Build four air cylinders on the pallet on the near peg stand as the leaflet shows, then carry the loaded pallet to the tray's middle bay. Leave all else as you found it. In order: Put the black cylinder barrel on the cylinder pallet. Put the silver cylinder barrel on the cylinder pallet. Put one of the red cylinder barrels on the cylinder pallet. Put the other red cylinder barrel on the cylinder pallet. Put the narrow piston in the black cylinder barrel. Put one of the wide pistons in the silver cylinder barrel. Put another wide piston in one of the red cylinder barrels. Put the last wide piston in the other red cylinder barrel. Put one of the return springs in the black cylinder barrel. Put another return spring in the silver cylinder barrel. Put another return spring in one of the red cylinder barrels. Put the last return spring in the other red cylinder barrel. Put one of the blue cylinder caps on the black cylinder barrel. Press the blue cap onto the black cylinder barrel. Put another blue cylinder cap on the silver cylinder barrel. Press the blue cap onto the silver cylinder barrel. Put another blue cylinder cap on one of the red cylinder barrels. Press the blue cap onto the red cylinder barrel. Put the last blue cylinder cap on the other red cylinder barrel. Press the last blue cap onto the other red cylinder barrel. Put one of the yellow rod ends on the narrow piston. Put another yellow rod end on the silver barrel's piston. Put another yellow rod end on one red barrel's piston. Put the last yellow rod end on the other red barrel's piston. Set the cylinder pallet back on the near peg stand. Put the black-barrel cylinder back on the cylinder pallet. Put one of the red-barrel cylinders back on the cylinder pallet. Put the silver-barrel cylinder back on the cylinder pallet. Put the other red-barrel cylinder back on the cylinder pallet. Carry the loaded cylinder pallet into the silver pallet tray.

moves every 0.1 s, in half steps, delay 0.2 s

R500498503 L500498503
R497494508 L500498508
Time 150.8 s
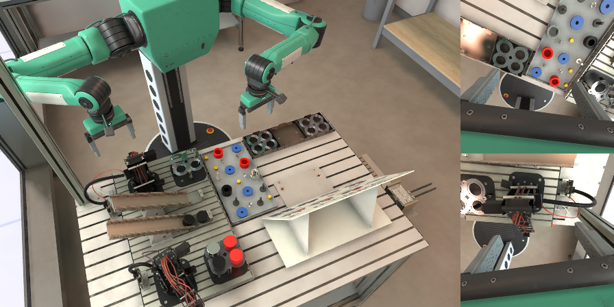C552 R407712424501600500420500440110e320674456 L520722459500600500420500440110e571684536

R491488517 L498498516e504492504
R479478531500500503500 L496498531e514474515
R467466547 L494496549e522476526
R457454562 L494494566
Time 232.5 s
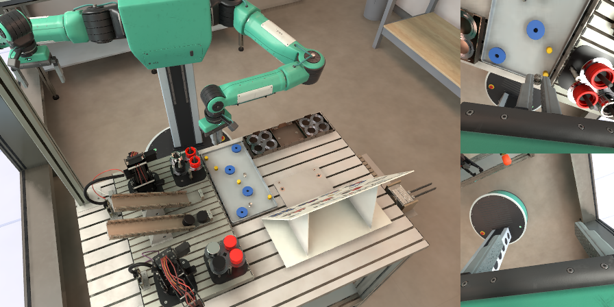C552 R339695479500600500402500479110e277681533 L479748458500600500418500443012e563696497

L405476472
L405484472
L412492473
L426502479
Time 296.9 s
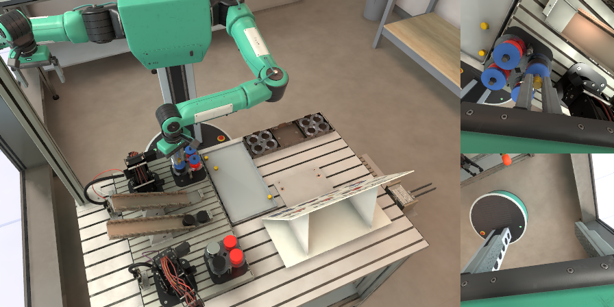C552 R339695479500600500402500479110e277681533 L450749435500600500431500428014e533697479

L503504503
L503504503
L501504501
L501504501
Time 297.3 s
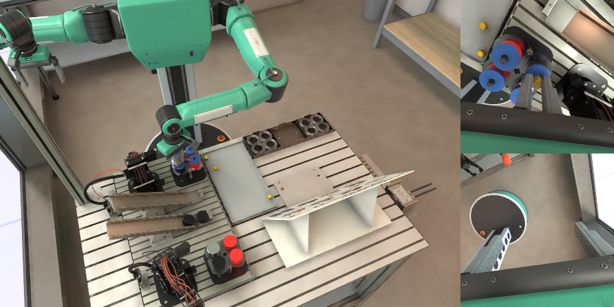C552 R339695479500600500402500479110e277681533 L450750436500600500431500428014e533698479

L501506501
L501508501
L503512503
L503516503
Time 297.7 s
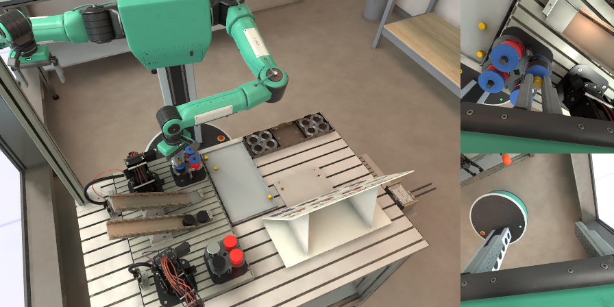C552 R339695479500600500402500479110e277681533 L450751435500600500431500428014e533698479

hold
hold
L503508503
L503500503
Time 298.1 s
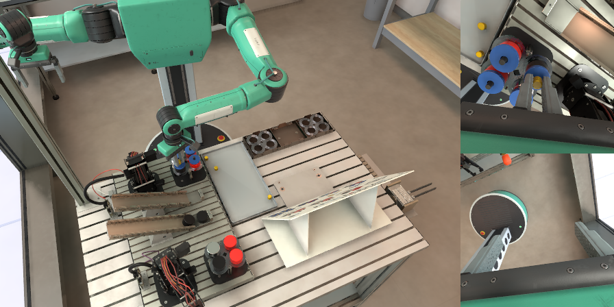C552 R339695479500600500402500479110e277681533 L450751435500600500431500428014e533698479

L503494503
L503490503
L500490503
hold
hold
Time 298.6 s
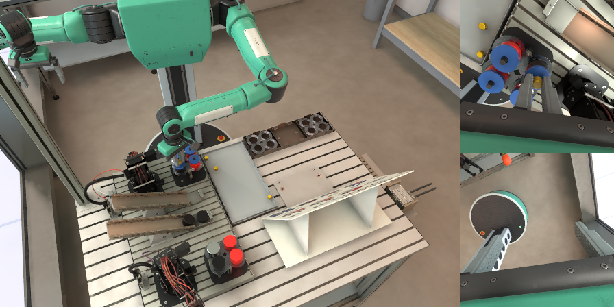C552 R339695479500600500402500479110e277681533 L450750435500600500431500428014e533698479

hold
L503502503
L503506503
hold
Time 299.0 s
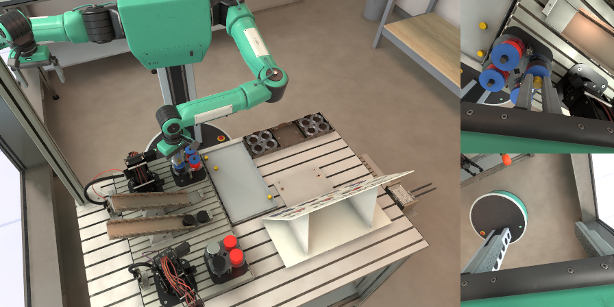C552 R339695479500600500402500479110e277681533 L450750435500600500431500428014e533698479

L501502501500500500510
L501500501500500500507
hold
hold
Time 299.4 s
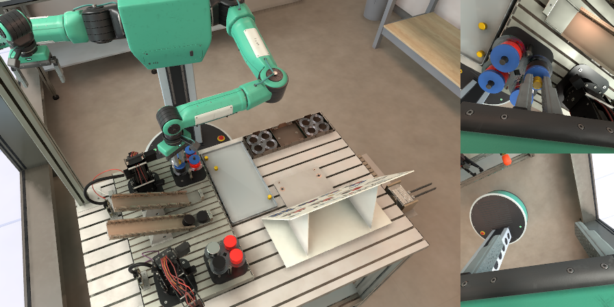C552 R339695479500600500402500479110e277681533 L450751435500600500431500428024e533698479

L501496504
L501486504
L501476501499498501500
L506470500499494501500
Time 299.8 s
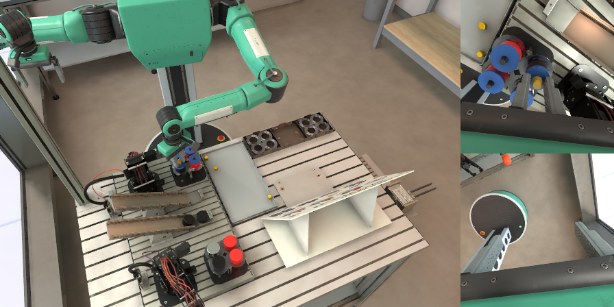C552 R339695479500600500402500479110e277681533 L450750436500600500431500428021e533698479

L514470500500490500500
L538482494500480500500
L564496486500472500500
L587508481500468500500
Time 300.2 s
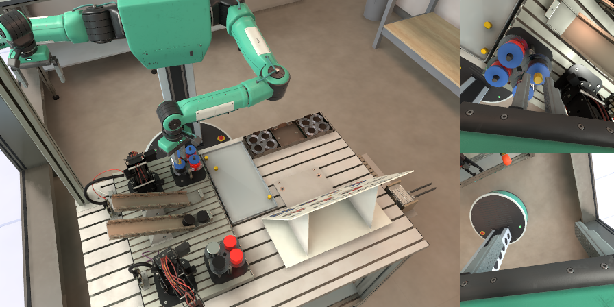C552 R339695479500600500402500479110e277681533 L454745435500600500437500422021e536695480

L598516479500466500503
L603522478500464500500
L603526478500466500500
L603530478499468499500
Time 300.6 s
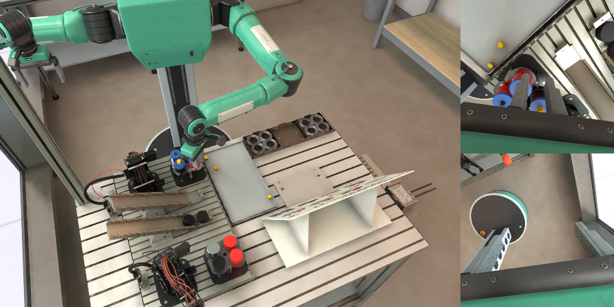C552 R339695479500600500402500479110e277681533 L474748430500600500459500409024e549697486

L603530478499468499500
L603532478500468500500
L603536478500468500503
L601538479500470500500
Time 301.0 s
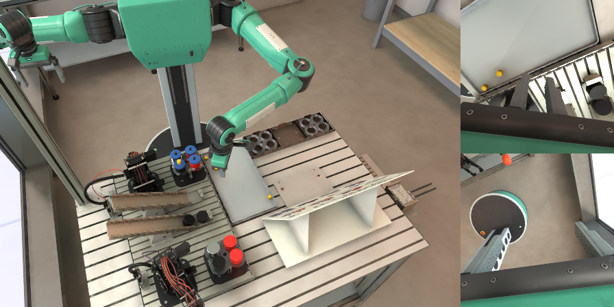C552 R339695479500600500402500479110e277681534 L496755425500600500482500402024e559699494

L598540479500470500500
L595546479499468499500
L591550480499466499500
L578552484500468500500
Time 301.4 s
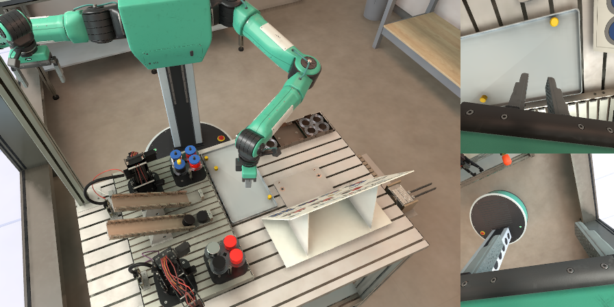C552 R339695479500600500402500479110e277681534 L517765420500600500506500400027e565702500

L563552488500472500500
L538542494499480499500
L518528499499488499500
L506512500
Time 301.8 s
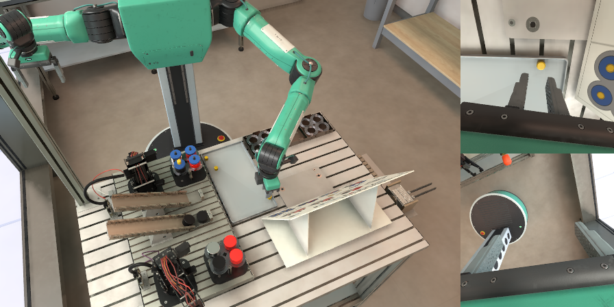C552 R339695479500600500402500479110e277681534 L530776417500600500526500403027e566706502

hold
hold
hold
L503502503499496501500
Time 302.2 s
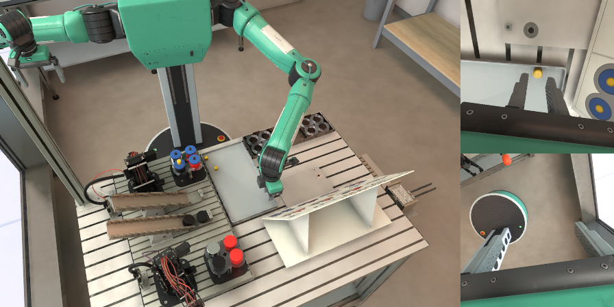C552 R339695479500600500402500479110e277681534 L531777417500600500528500404027e565707502

L501506501499492501500
L501512501500492500500
L501518501500492500500
L501518501500494500500
L501514501
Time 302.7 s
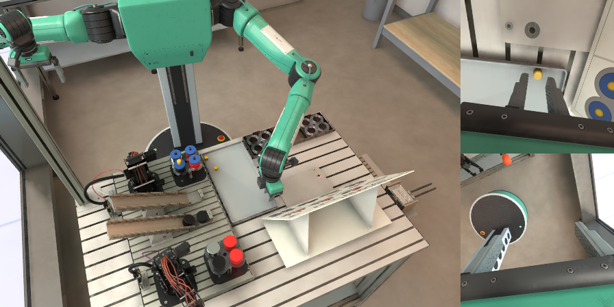C552 R339695479500600500402500479110e277681534 L531780416500600500533500406027e565708502

L500508503
hold
hold
L501498501500500500473
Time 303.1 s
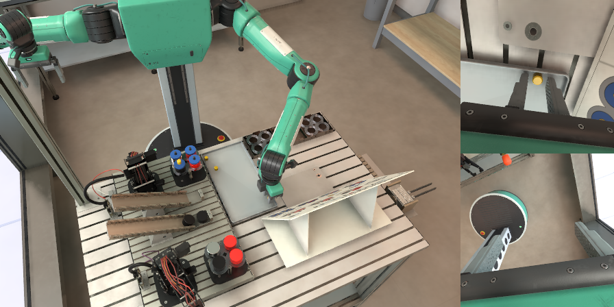C552 R339695479500600500402500479110e277681534 L531782416500600500535500406027e564709502

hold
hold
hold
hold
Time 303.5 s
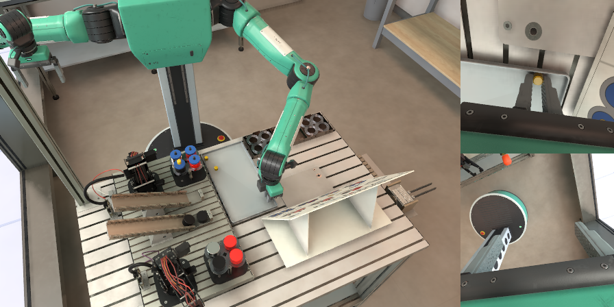C552 R339695479500600500402500479110e277681534 L531783416500600500535500406014e564709502

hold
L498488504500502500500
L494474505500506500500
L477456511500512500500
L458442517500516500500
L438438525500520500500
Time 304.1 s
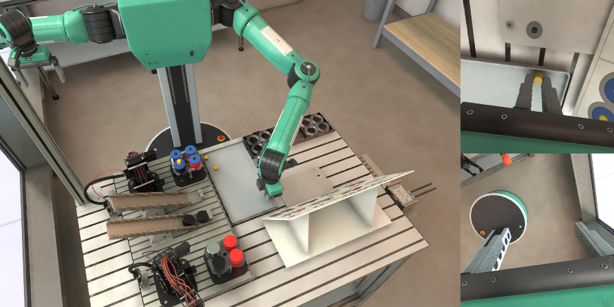C552 R339695479500600500402500479110e277681534 L530779417500600500532500405014e565707502

L424438530500522500500
L414442534500524500500
L413448536501524501500
L410452536501522501500
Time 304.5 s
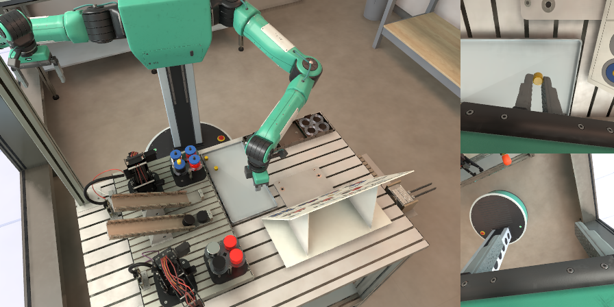C552 R339695479500600500402500479110e277681534 L515766422501600499517499401014e565703501

L408454537501522501500
L408458537500522500500
L406460537500522500500
L406464537501522501500
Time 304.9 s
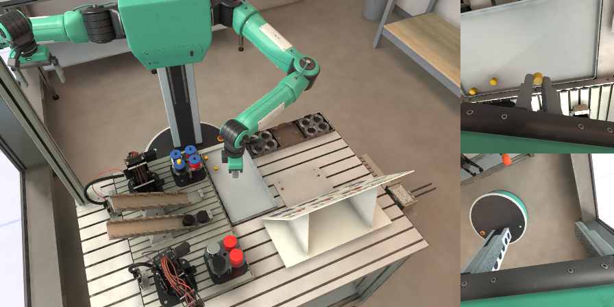C552 R339695479500600500402500479110e277681534 L496756429500600500500500400014e560700495

L406466537501522501500
L404468538500522500500
L404472538500524500500
L403476540500524500500
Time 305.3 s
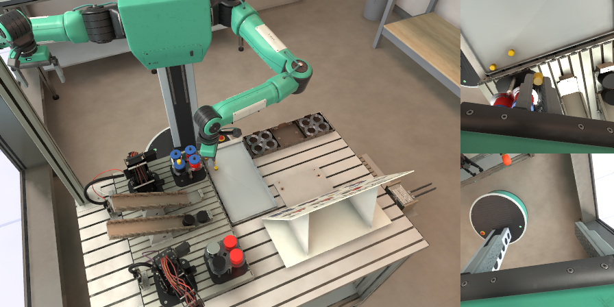C552 R339695479500600500402500479110e277681533 L475749437500600500483500401014e551698488

L404482538500526500500
L413494536500526503500
L427504530500524503500
L454512521500518500500
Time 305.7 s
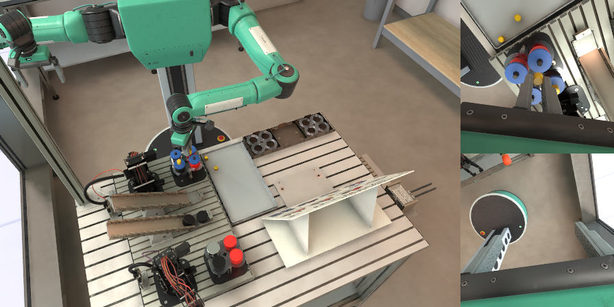C552 R339695479500600500402500479110e277681533 L453744444501600500465500406014e537697481

L480516511500512500500
L496510504
L500502503
hold
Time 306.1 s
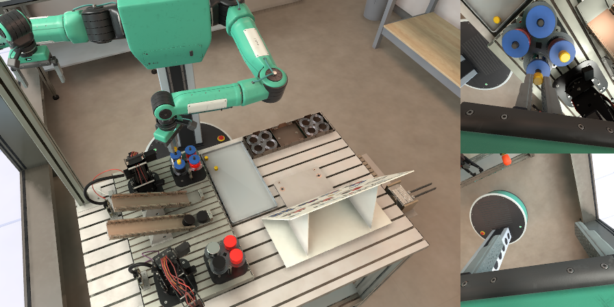C552 R339695479500600500402500479110e277681533 L445747448500600500454500411014e533698479

hold
L501502501
L501504501
L501504501
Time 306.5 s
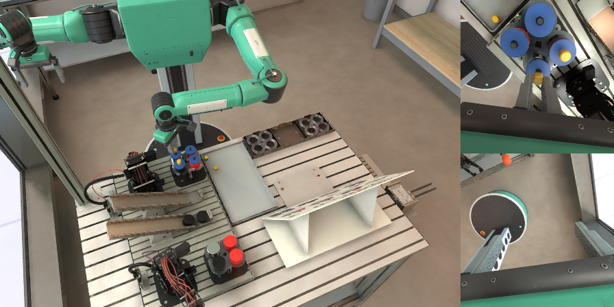C552 R339695479500600500402500479110e277681533 L444748448500600500454500411014e532699479

L501504501
L501506501
L503506503
L503506503
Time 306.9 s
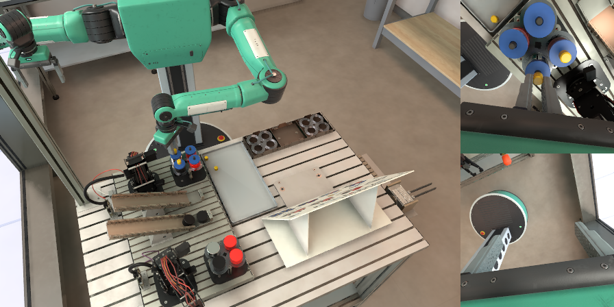C552 R339695479500600500402500479110e277681533 L444749447500600500454500411014e532699479

L501504501
L501504501
L500504503
L501508504
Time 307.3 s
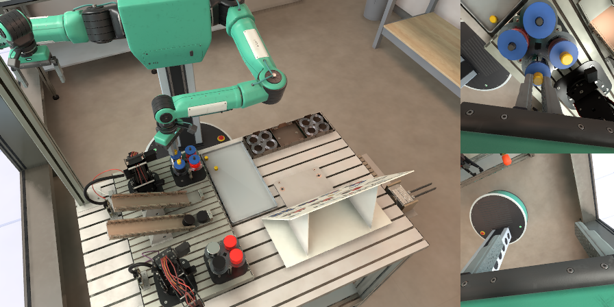C552 R339695479500600500402500479110e277681533 L444750447500600500454500411014e532700479

L503510503
L503514503
L503518503
hold
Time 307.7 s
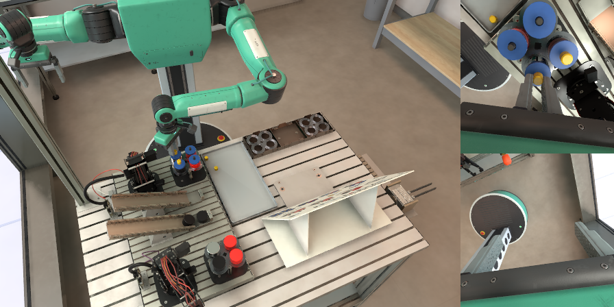C552 R339695479500600500402500479110e277681533 L444751447500600499454499411014e532700479

hold
L503508503
L503500503
L503494503
L501490504
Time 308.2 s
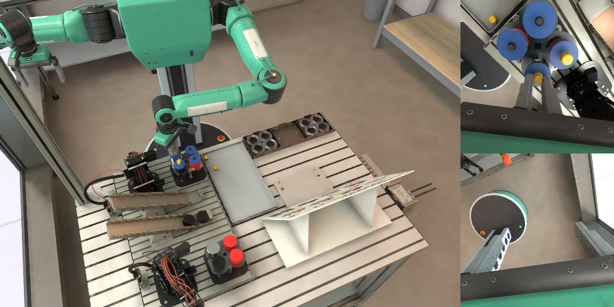C552 R339695479500600500402500479110e277681533 L444751447500600500454500411014e532700479

L501490504
hold
hold
L501498501
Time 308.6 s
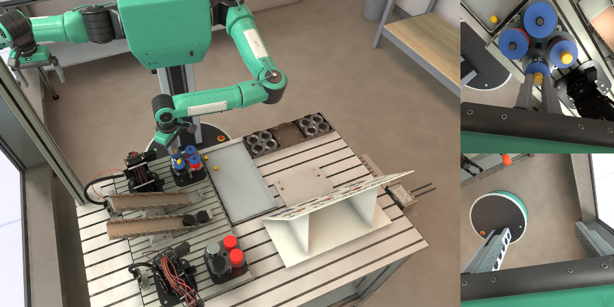C552 R339695479500600500402500479110e277681533 L444750448500600500454500411014e532699479

hold
L501502501
L501506501
hold
L500502503500500500510
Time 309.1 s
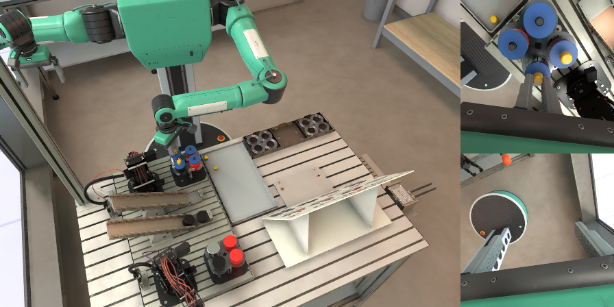C552 R339695479500600500402500479110e277681533 L444750447500600500454500411014e532700479

L501500504500500500507
L503500503
hold
L501496501
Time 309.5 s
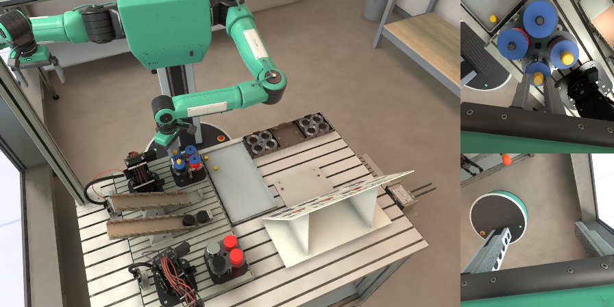C552 R339695479500600500402500479110e277681533 L444751447500600500454500411021e532700479

L501486501
L504474502
L518462505501500504500
L539456507504498510503
L569462509507496513500
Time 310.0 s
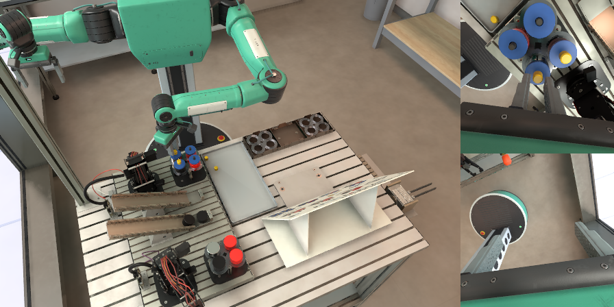C552 R339695479500600500402500479110e277681533 L445747447500600500454500411021e534698480

L592476510508496514500
L602500511508496517500
L599526511507496516503
L586554510507496513500
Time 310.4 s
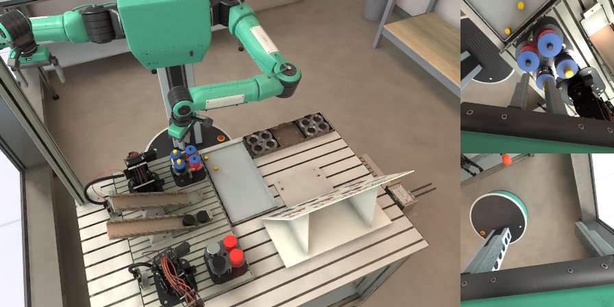C552 R339695479500600500402500479110e277681533 L461741449490599504456499410024e552699489

L571576508507496510500
L551592507505496509500
L535600505504498507500
L523596503
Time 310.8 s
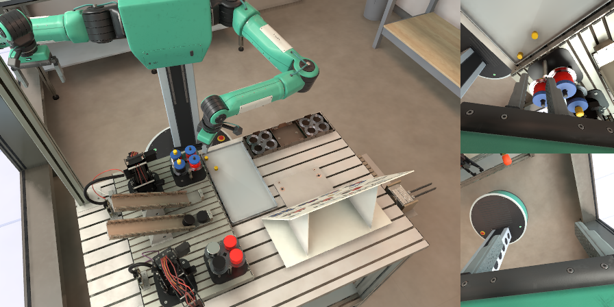C552 R339695479500600500402500479110e277681534 L478754451480598509459500409027e565707502

L514586503500498503500
L506562503
L503538503
L500514503
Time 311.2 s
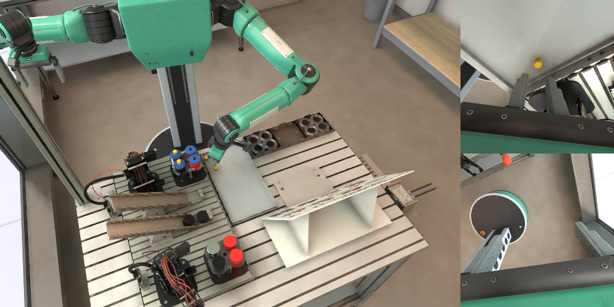C552 R339695479500600500402500479110e277681534 L482774451476597510460500408027e566716507

hold
L501498501
hold
L501500501
